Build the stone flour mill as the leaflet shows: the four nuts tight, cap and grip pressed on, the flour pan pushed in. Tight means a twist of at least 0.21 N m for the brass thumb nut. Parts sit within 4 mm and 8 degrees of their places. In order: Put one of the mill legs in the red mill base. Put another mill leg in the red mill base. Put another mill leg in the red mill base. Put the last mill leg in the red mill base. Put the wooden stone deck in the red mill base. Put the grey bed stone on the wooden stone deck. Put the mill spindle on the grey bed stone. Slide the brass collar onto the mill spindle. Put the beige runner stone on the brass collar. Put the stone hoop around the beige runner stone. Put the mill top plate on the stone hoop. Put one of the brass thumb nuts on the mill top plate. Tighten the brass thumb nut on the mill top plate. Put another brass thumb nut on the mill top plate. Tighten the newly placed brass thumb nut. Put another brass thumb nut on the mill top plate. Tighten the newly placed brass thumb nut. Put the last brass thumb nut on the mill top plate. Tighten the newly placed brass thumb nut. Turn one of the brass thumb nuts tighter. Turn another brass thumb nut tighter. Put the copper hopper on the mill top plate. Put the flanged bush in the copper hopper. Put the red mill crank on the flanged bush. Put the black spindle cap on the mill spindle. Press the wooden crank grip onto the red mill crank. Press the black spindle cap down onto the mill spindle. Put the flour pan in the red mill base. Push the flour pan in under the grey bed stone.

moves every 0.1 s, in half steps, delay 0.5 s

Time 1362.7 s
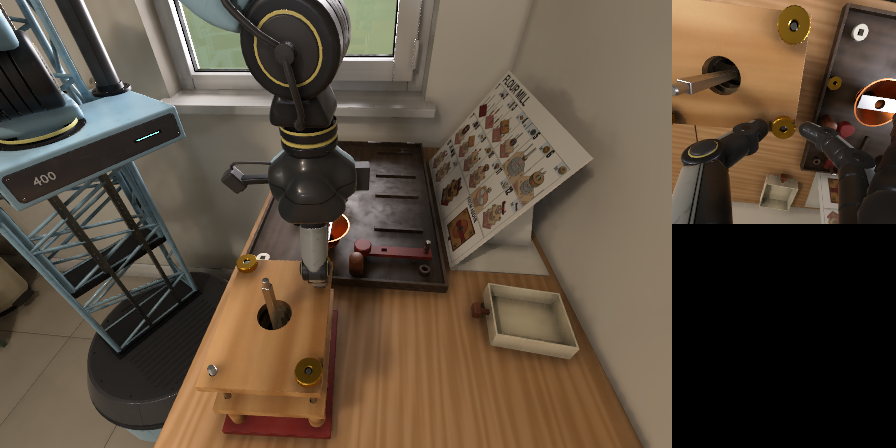C540 R487580328500600500492500600037t500469676i530624657m500529678r470625657e397440345

hold
hold
hold
R500498500t500503500m500498500
Rt500506500m500495500
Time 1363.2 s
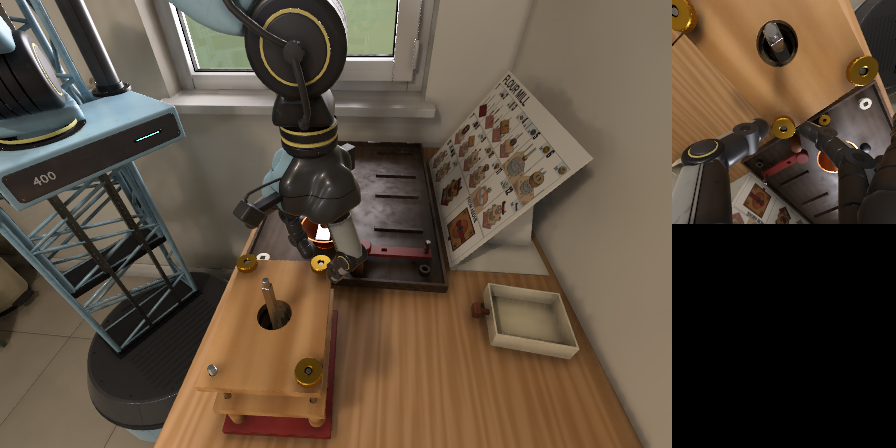C540 R487580328500600500427500568037t500469676i530624657m500529678r470625657e394443336

hold
Rt500506500m500495500
Rt500501500m500495500
Rm500495500
Rt500503499m500497499
Rt500507498i500496504m500494498r500496504
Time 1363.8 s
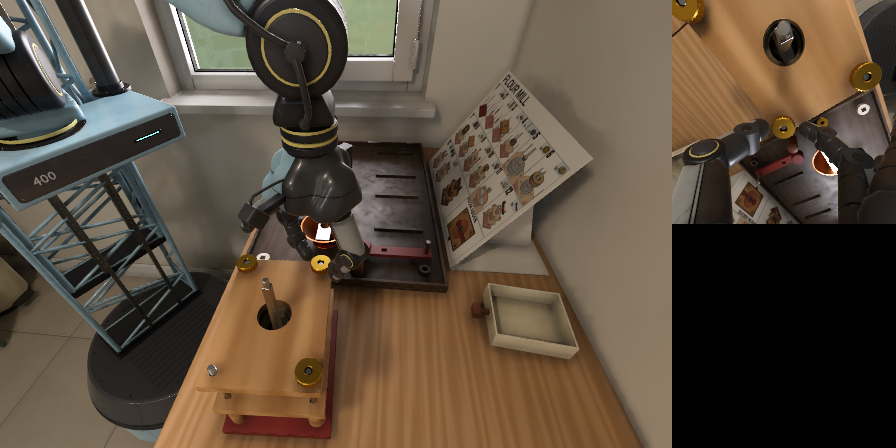C540 R487580328500600500424500566034t500471676i530624657m500528678r470625657e393444336

Rt500510497i500493506m500490496r500493506
Rt500510497i500493506m500489496r500493506
Rt500510497i500492506r500492506
Ri500492506m500489496r500492506
Ri500492506r500492506
Rt500509497i500492505r500492505
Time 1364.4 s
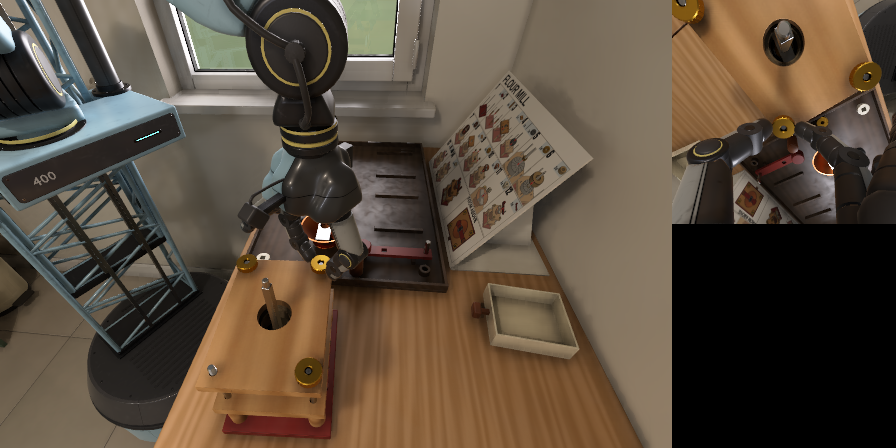C540 R487580328500600500425500566026t500474676i530623658m500523678r470623658e393443336

Ri500492505r500492505
R500500500500504500500i500492505r500492505
R500500500500520500500i500492505r500492505
R500500500500538500500i500493504
R498500501500552500500
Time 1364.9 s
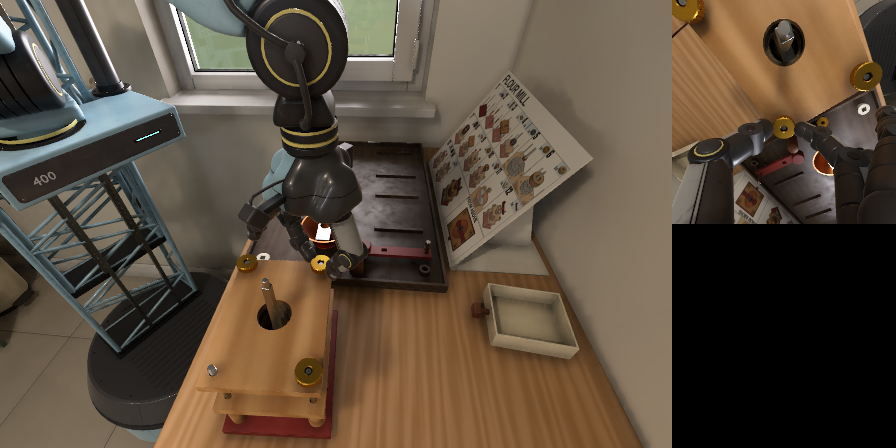C540 R487580328500600500425500566025t500475676i530611668m500523678r470611668e393444336

R498500501500558500500
R500500500500558500500
R500500500500558500500
R498500501500558500500
R498500501500560500500i500498500r500500499
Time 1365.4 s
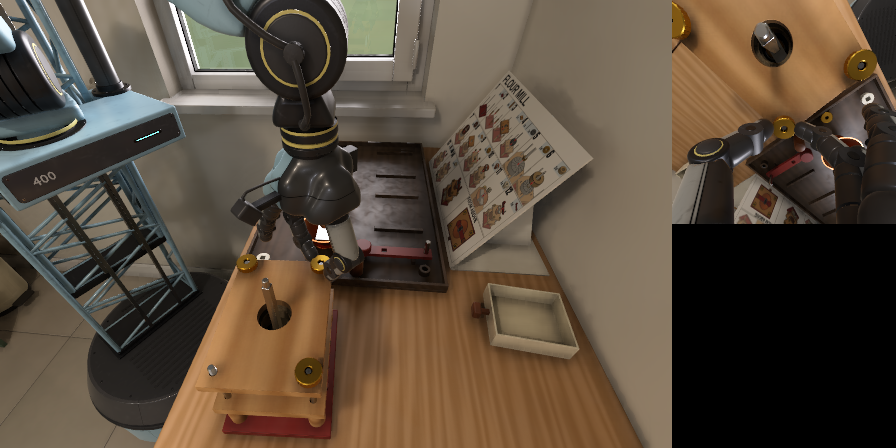C540 R487580328500600500438500578024t500475676i530600675m500523678r470600674e394443338

R500500500500558500500
R500500500500558500500
R498500501500558500500i500498501r500496501
R498500501500558500500
R500500500500558500500
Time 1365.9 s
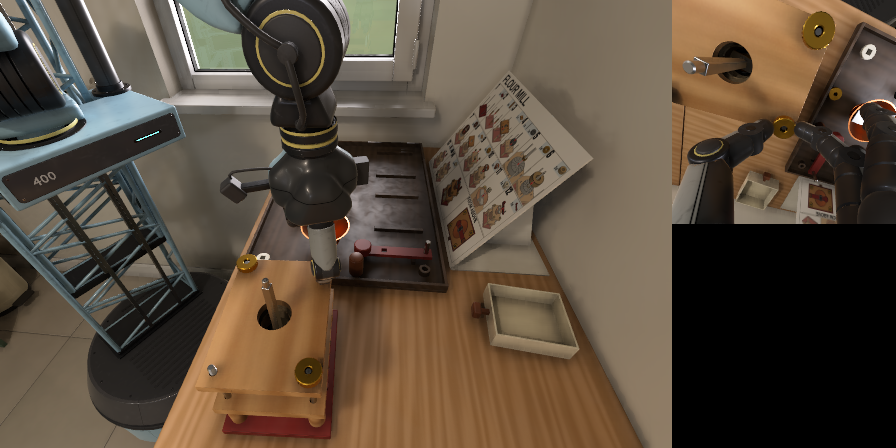C540 R487580328500600500486500599024t500475676i530598675m500523678r470599675e397440344

R500500500500558500500
R500500500500558500500
R498500501500558500500
R498500501500560500500
R500500500500558500500
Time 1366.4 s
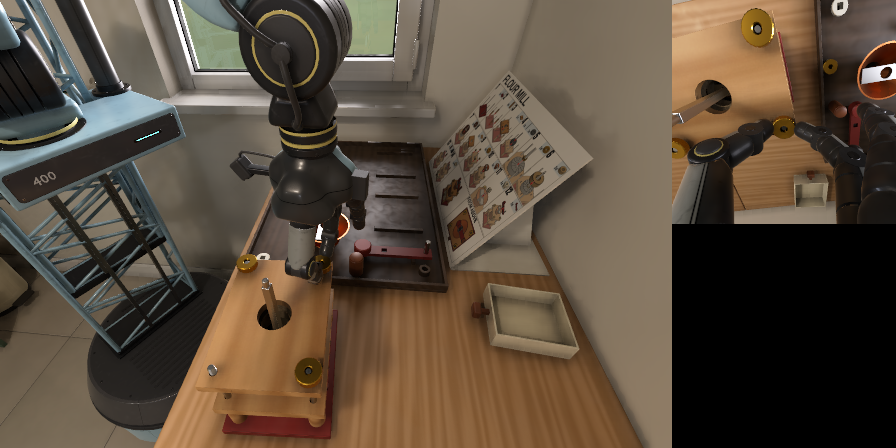C540 R487580328500600500538500593024t500475676i530595676m500523678r470595675e400438350

R500500500500558500500
R500500500500558500500
R498500501500558500500
R500500500500558500500
R500500500500558500500
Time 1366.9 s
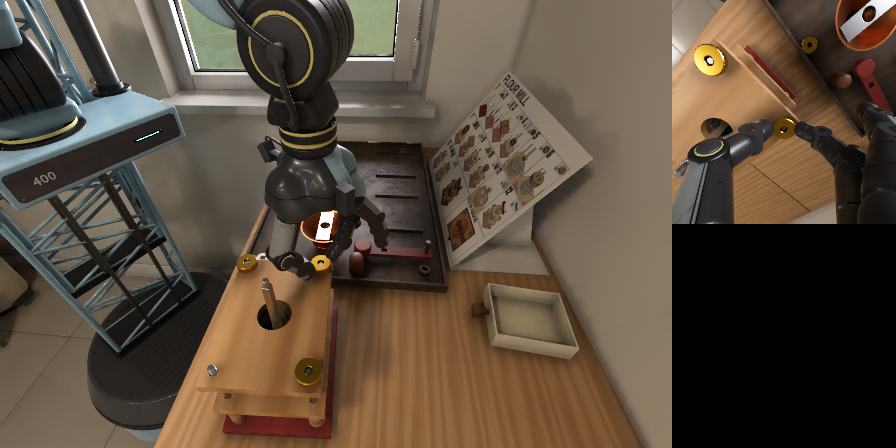C540 R487580328500600500580500561024t500475676i530595676m500523678r470595676e402437356

R501500502500558500500
R500500500500558500500
R500500500498558501500
R500500500498558501500
R500500500500558500500
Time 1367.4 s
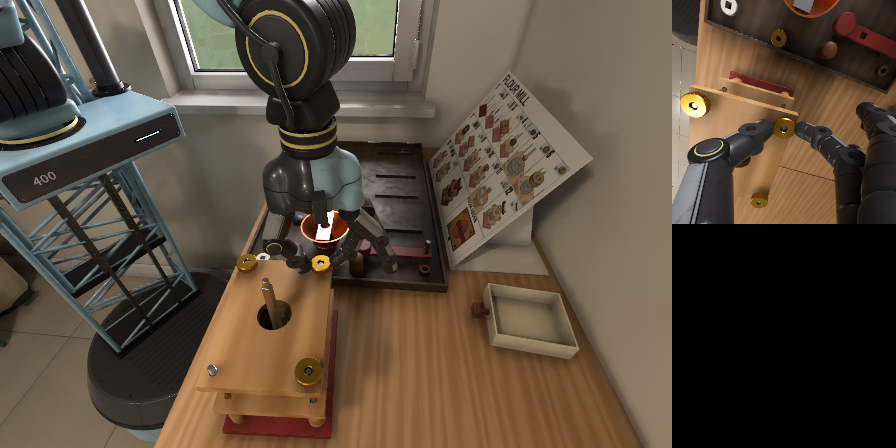C540 R487580328500600500599500513024t500475676i530595676m500523678r470595676e405436361

R500500500500558500500
R500500500500558500500
R500500500499558498500
R500500500499560498500
R500500500500558500500
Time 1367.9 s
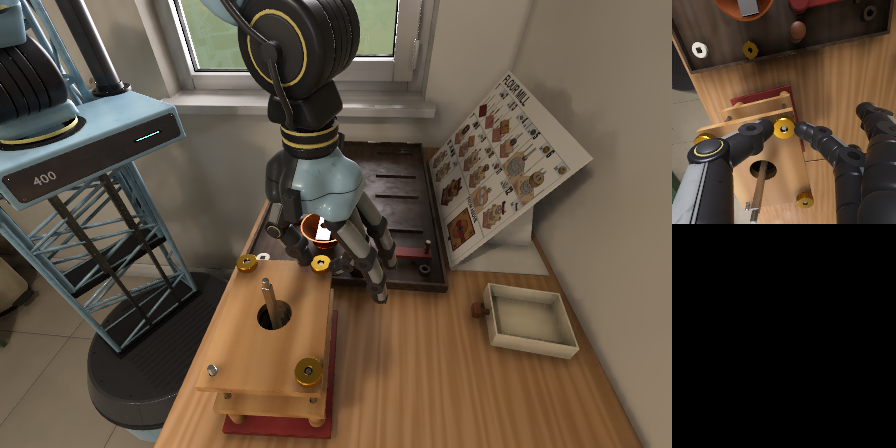C540 R487580328499600499592500461024t500475676i530595676m500523678r470595676e408436367

R500500500500558500500
R500500500500558500500
R500500500500558500500
R500500500500552500500
R500500500498544501500
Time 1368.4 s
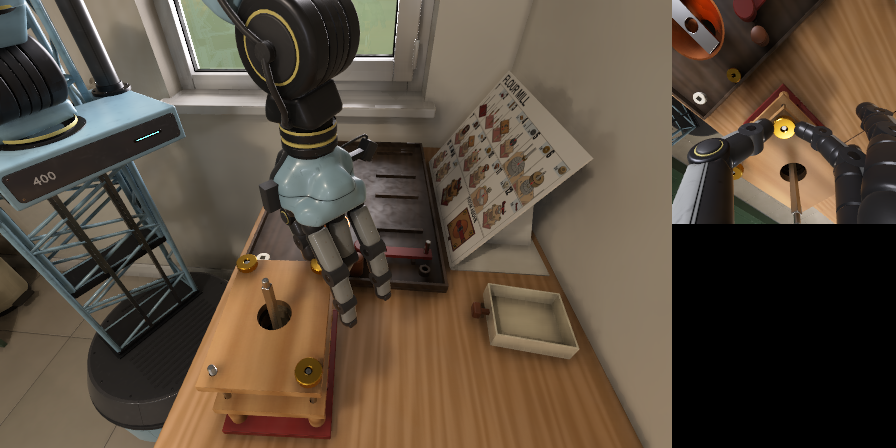C540 R488580328500600499559500420024t500476676i530595676m500523678r470595676e411436372

R500500500498526501500
hold
hold
R500500500502498499500t500505499m500491498
R500500500500496497500t500502499m500497499
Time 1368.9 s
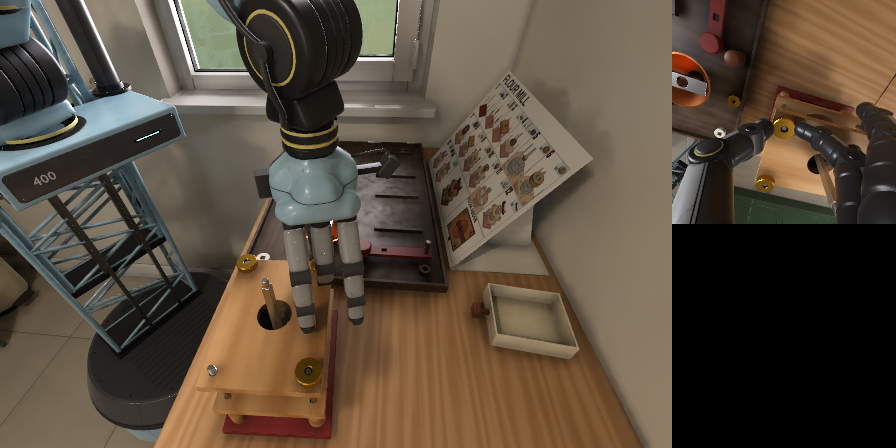C540 R488580328500600500514500401024t500476676i530595676m500523678r470595676e414436377

R499498498500478497500t500499500m500501500
R498500501502454499500
R500500500501430502500t500499500m500501500
R499500498500412500500
R499500498500402500500t500496500i500502499m500503500r500502499
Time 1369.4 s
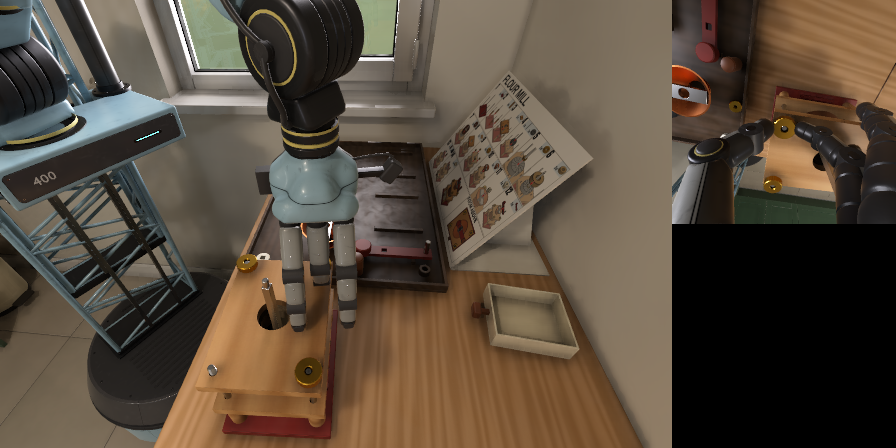C540 R488580328499600500507500400024t500475676i530595676m500523678r470595676e414436378

R499500498500400500500t500495500
R500500500500400500500t500496500
R500500500500400500500i500514493r500512494
R499500498500400500500i500520489m500501500r500519489
R500500497500402500500i500519488
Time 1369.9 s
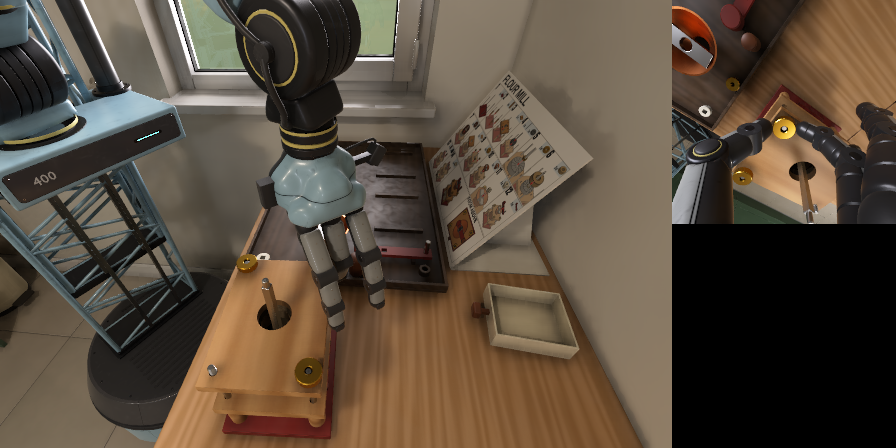C540 R488580328500600500558500418028t500474676i530595676m500525678r470595676e411436373

R500500500501402502500i500513491r500517488
R500500500501402502500r500512491
R500502500500400500500r500507494
R500500500502400499500i500505496r500504497
R500498500500402500500i500505496
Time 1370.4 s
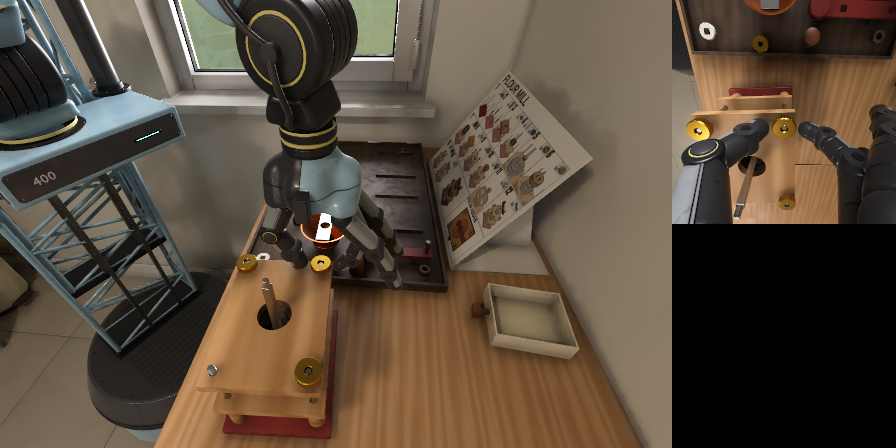C540 R487580328500600500600500495036t500469676i530611668m500528678r470609668e407436364

R500500500500402500500i500505496r500502499
R501502502500402500500i500504496
R500502500500402500500i500503497
R500500500500400500500
R498500501500400500500
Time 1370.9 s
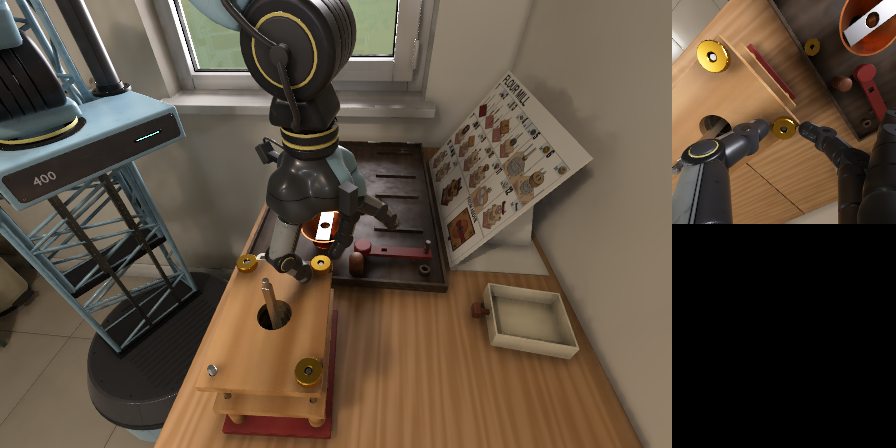C540 R487580328500600500566500575036t500469676i530619662m500529678r470624657e402437355

R498500501500402500500
R500500500501408502500
R500500500501422502500
R500500500502444499500
R500500500502472499500
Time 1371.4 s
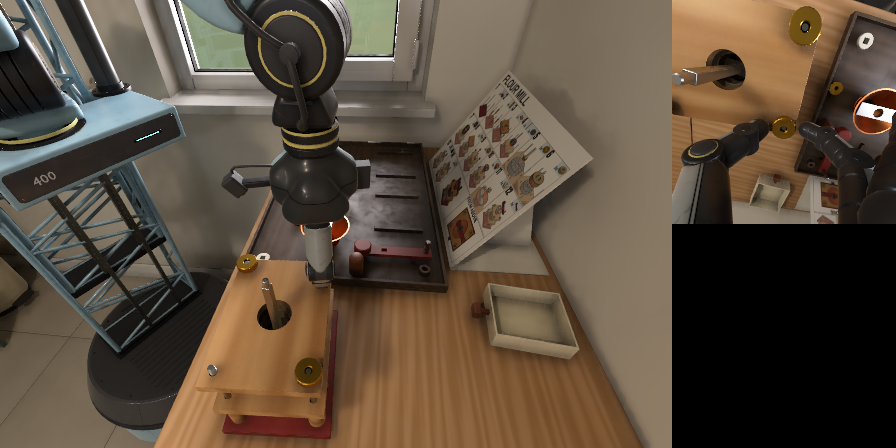C540 R487580328500600499483501599036t500469676i530624657m500529678r470625657e398440345

R500498500500492500500
R501500502
hold
hold
Rt500501500m500499500
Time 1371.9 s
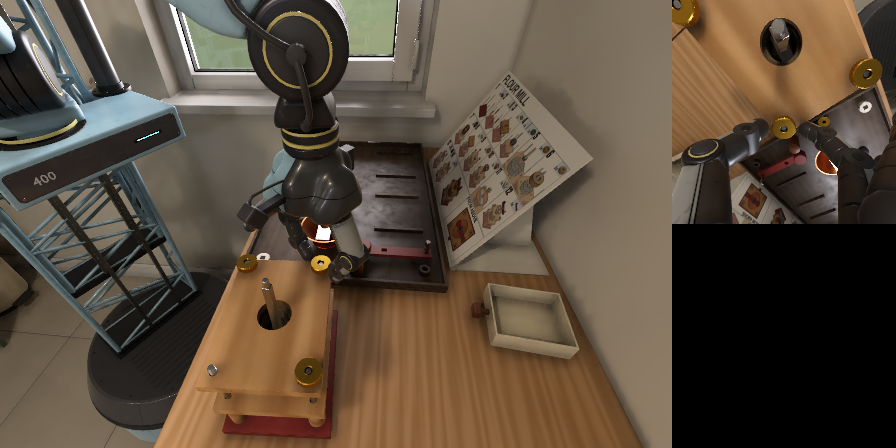C540 R487580328500600500425500566036t500469676i530624657m500529678r470625657e394443336

Rt500505500m500496500
Rm500495500
Rt500505500m500495500
Rt500505500m500495500
Rt500500499m500495500
Rt500503499m500496499
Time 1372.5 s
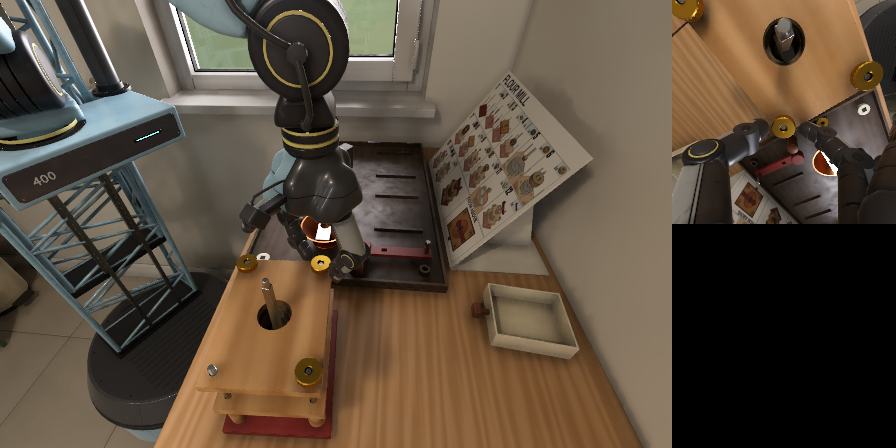C540 R488580328500600500424500565036t500469676i530624657m500529678r470625657e394444336

Rt500506498i500495504m500492497r500497503
Rt500509497i500493506m500488495r500492506
Ri500492506m500489496r500491508
Rt500509497i500492506m500488496r500492506
Ri500492506r500492506
Ri500492505r500492506
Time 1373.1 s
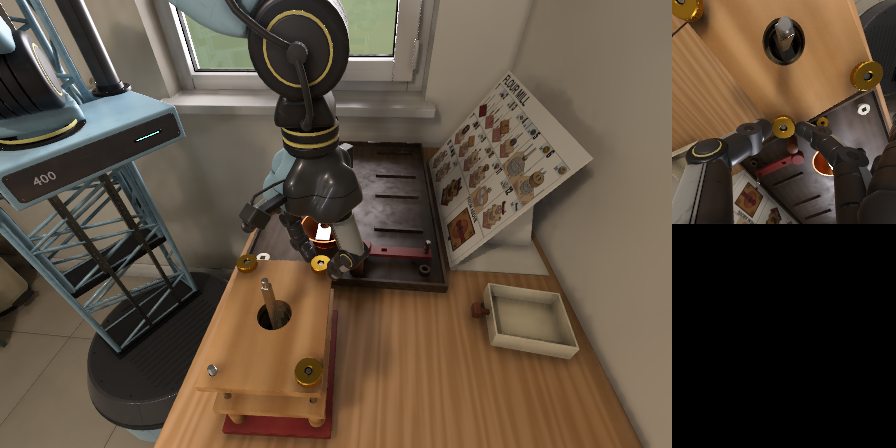C540 R488580328500600500424500565026t500473676i530624657m500523679r470625657e394444336

Ri500492505r500492505
Ri500492505r500492505
Ri500492505r500495503
Ri500492505r500494503
Ri500491504
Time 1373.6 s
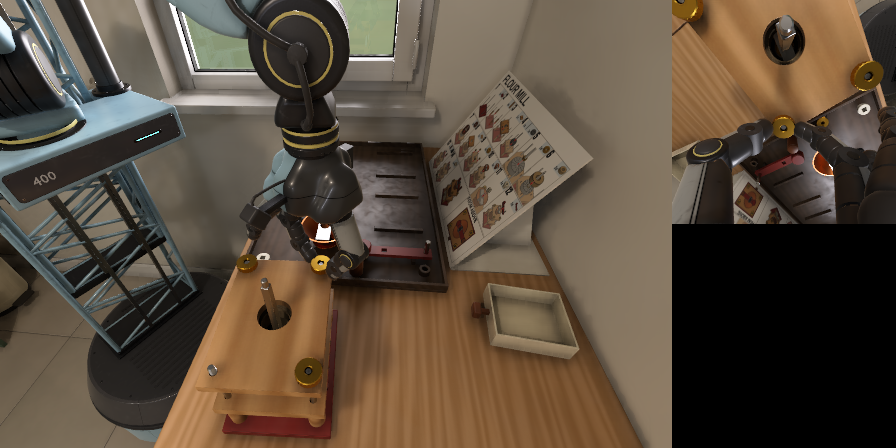C540 R488580328500600500424500565025t500474676i530613666m500522678r470613667e394444336

R500500500500512500500
R500500500500530500500i500495502r500495502
R500498500500546500500
R499498498500556500500r500495502
R499500498499560498500
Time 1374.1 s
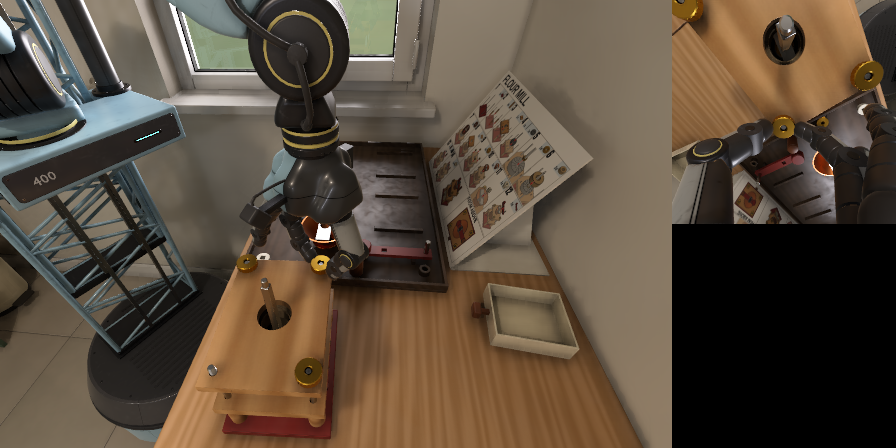C540 R488580328500600500424500565025t500474676i530601674m500522678r470603673e394444336

R500500500499558498500
R498498501500558500500
R498498501500558500500
R497500500500558500500
R498500501500558500500
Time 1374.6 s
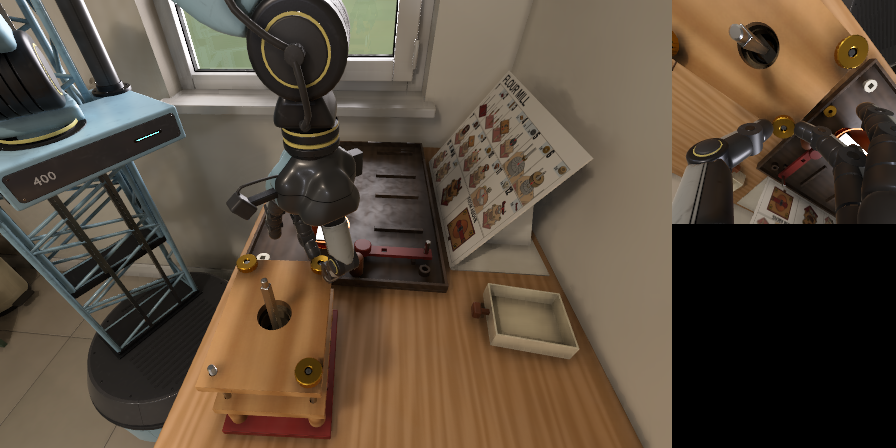C540 R488580328500600500451500587025t500474676i530595676m500522678r470596676e395442339

R500498500500558500500
R498498501498558501500
R498498501498560501500
R498500501500560500500
R498500501500558500500
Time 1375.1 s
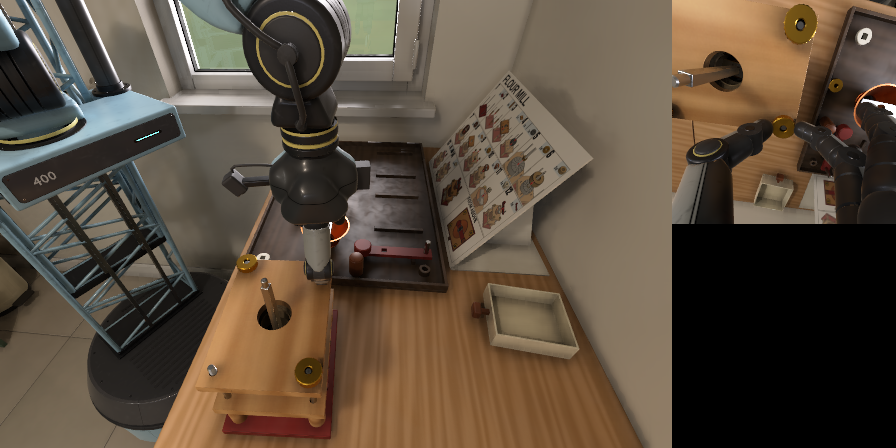C540 R488580328500600500501500600025t500474676i530594676m500522678r470595676e398439346

R498498501500558500500
R500498500500558500500
R498500501500558500500
R498500501500558500500
R501498502500558500500
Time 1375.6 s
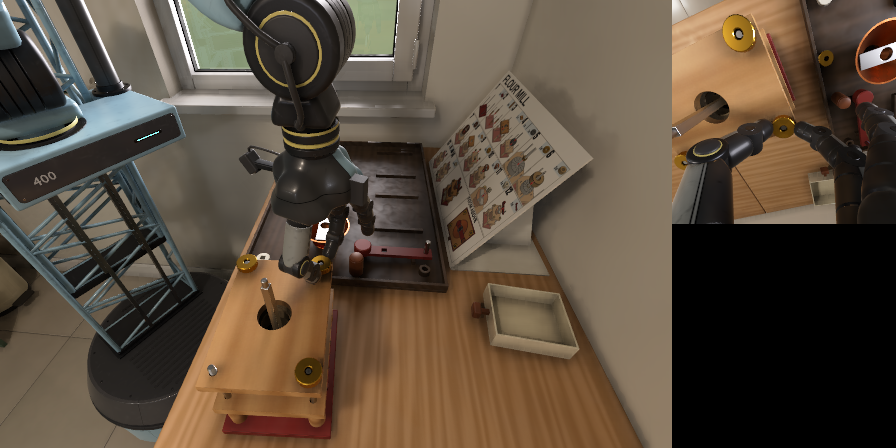C540 R488580328500600499552501585025t500474676i530594676m500522678r470595676e401438352

R501498502500558500500
R501500502500558500500
R500498503499558498500
R501498502499558498500
R501500502500558500500
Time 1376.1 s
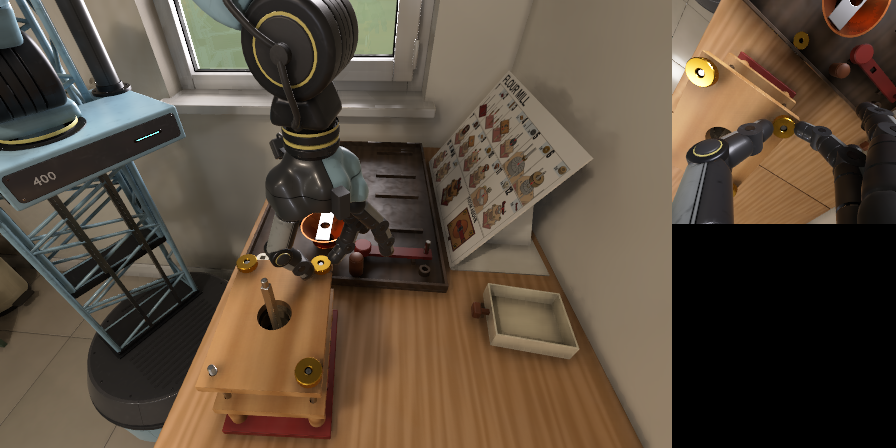C540 R488580328500600499588501547025t500475676i530594676m500522678r470595676e404437357

R501500502500558500500
R501498502500558500500
R501498502500558500500
R501500502500558500500
R501500502500558500500
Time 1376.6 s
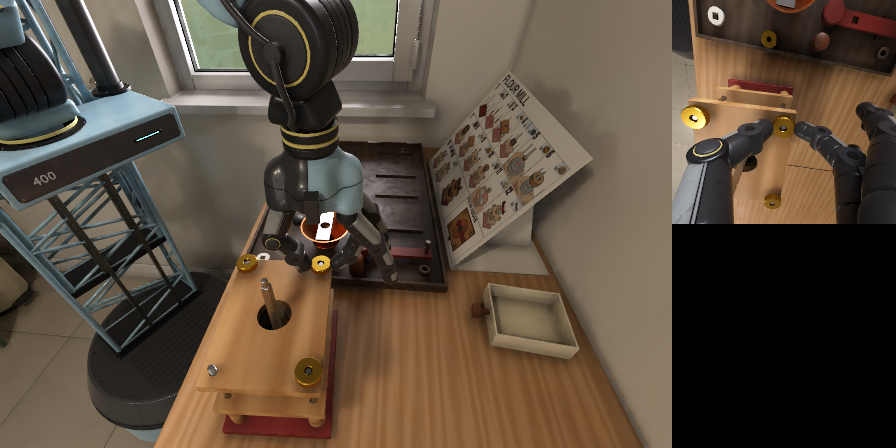C540 R488580328500600499600500497024t500474676i530594676m500522678r470595676e406436363

R501500502500558500500
R501500502500558500500
R501498502500558500500
R501498502499558498500
R500500500497558500500
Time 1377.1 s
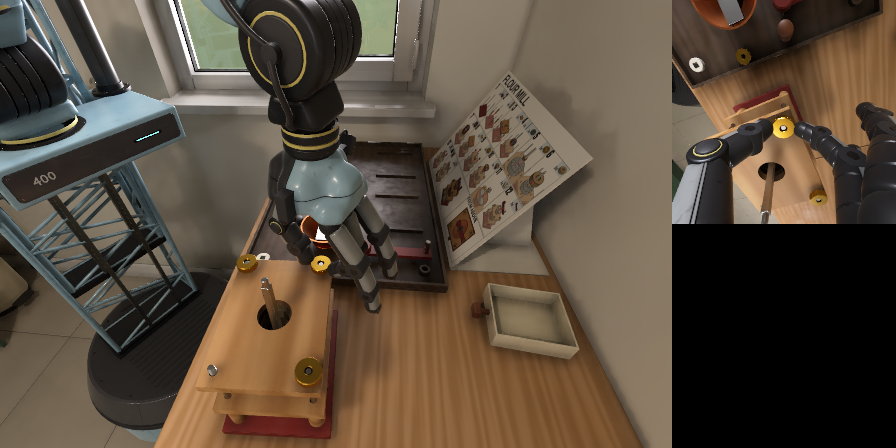C540 R488580328499600500585500447024t500475676i530594676m500522678r470595676e409436368

R501500502498558501500
R501500502500554500500
R500500500500550500500
R500498500500536500500
hold
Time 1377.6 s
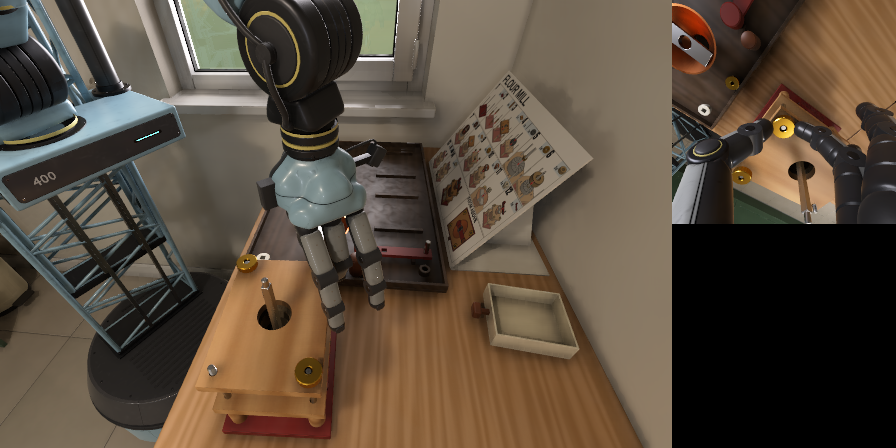C540 R488580328499600500546500411025t500475676i530594676m500522678r470595676e412436373

hold
Rt500508498
Rt500504499m500494498
Rt500499500m500500501
Rm500501500
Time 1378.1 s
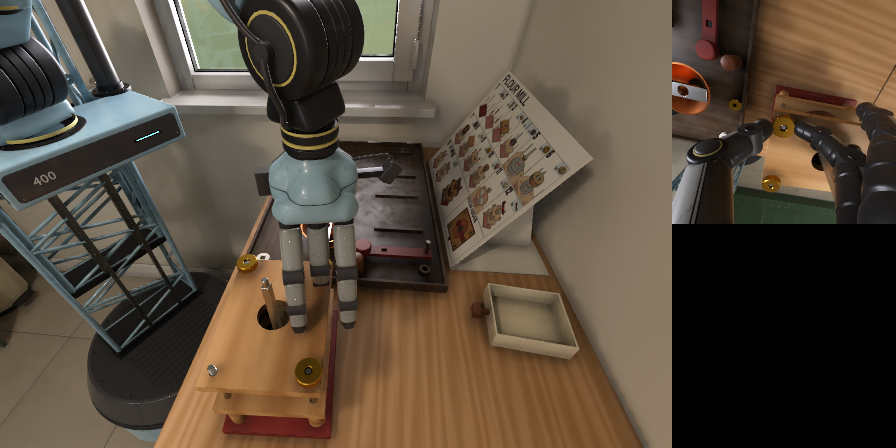C540 R487580328499600500507500400025t500475676i530594676m500523678r470595676e415436378

Rt500499500
Rt500499500m500501499
Rt500498500m500501500
R500500500t500495500m500504500
hold
Rt500498500i500511494m500504500r500511494
R500500500i500520489r500517491
Ri500520489r500517490
Ri500518488r500516490
R500496500i500512491r500514490
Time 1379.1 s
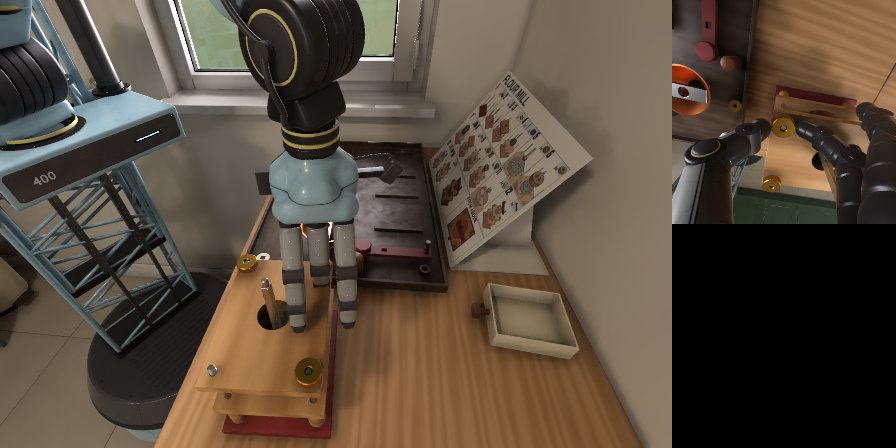C540 R488580328499600500507500400031t500471676i530594676m500525678r470595676e415436378

R499490498i500508493r500511492
R500478500i500505496
R501464502500498500500r500503497
R502464512500488500500
R499478521500474500500
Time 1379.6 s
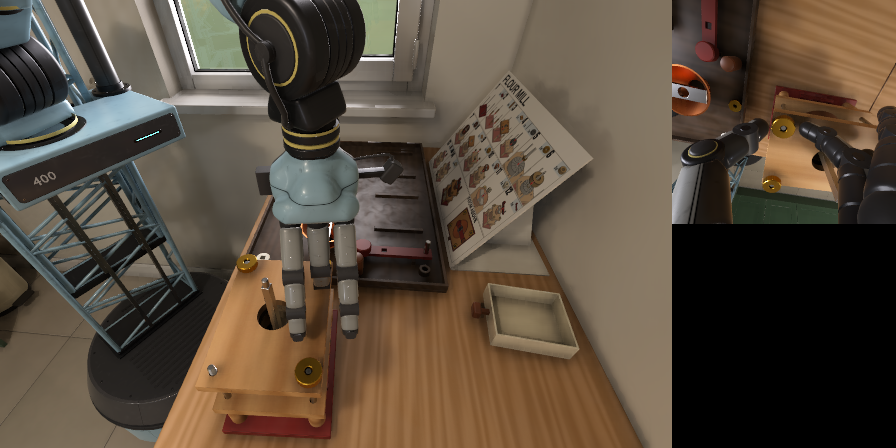C540 R488580328499600500507500400037t500469676i530616665m500529678r470613666e415437378

R500492528500466500500r500504497
R501500530502464499500
R498500530502462499500r500502498
R497500531500462500500
R497498531500464500500
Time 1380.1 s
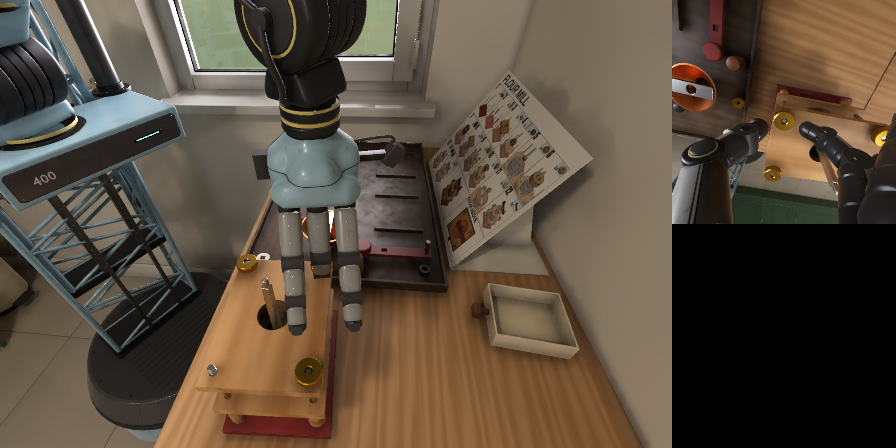C540 R488574329499600500510500401037t500469676i530625657m500529678r470622659e412434379

R498500530500464500500
R497502528502464499500
R496504529502464499500
R494506528500464500500
R493508526500464500500
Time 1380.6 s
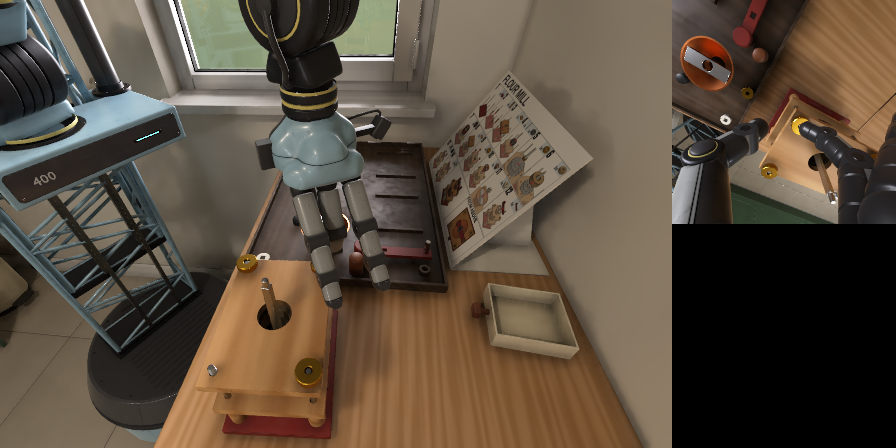C540 R488573336500600500542500409037t500469676i530624657m500529678r470625657e408432380

R493512526500464500500
R491516523502464499500
R486522521500462500500
R482524520500464500500
R484526521500464500500
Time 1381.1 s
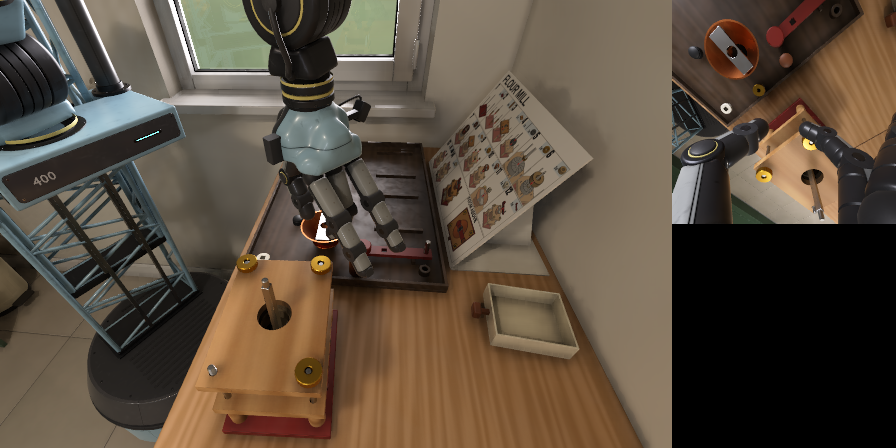C540 R487574344500600500569500427037t500469676i530624657m500529678r470625657e405430380

R484526521501464502500
R486528521501464502500
R484534521500464500500
R484542521500466500500
R487552516502472499500
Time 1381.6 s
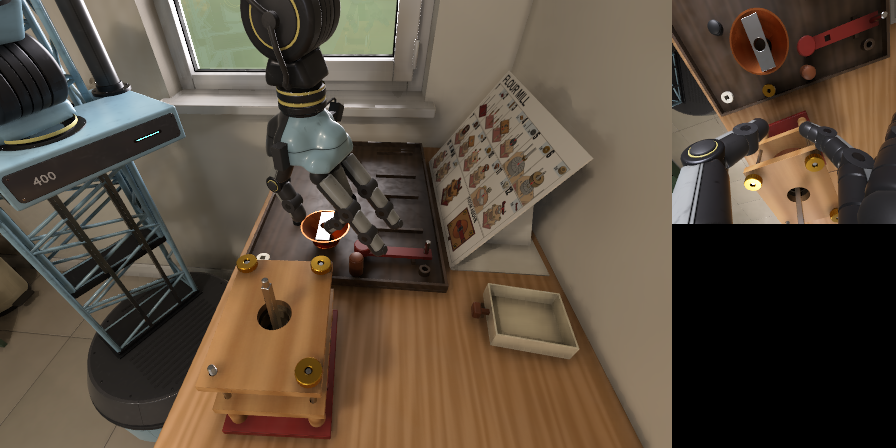C540 R484578350501600500589499454037t500469676i530624657m500529678r470624657e404430379

R492560509502480499500
R497564503500488500500
R500560503500492500500
R500554503
R498542501
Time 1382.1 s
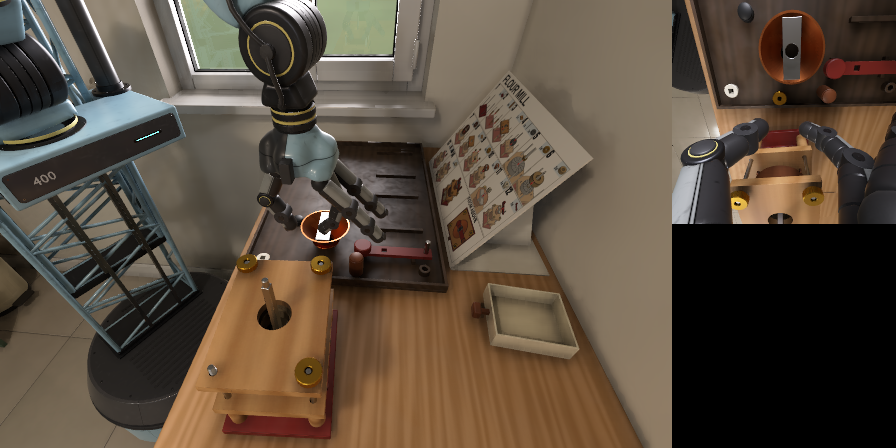C540 R480587356500600500599500484037t500469676i530624657m500529678r470624657e406431376

R498526501
R500514500
hold
R499500498500498500500
hold
